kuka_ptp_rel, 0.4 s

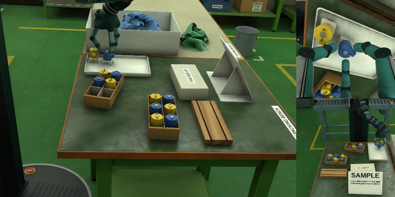R joints -48 13 73 30 -112 49, 263 277 66, 2 3 -100, 100 5 2, 39, tips 0 -28 152, 24 14 152, -24 14 152. Torso joints 842. Base. Camera 570 -986 586, -9 87 -49, 99 14 7

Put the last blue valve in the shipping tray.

PTP_REL {A1 -0.31, A2 1.71, A3 -4.89, A4 -0.63, A5 1.58, A6 -0.46}
GRIP(38.8)
